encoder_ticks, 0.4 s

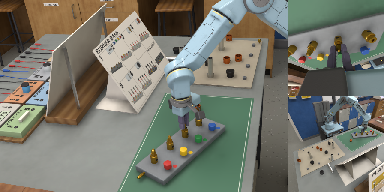R joints -19 41 16 93 -29 56 52, 541 272 76, 0 -1 -100, -43 -90 1, 12. Torso joints 518. Base. Camera 261 1320 860, 31 -80 -52, -95 -30 -11
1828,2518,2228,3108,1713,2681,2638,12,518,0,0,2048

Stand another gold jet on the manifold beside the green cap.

1832,2520,2233,3110,1719,2672,2638,26,518,0,0,2048
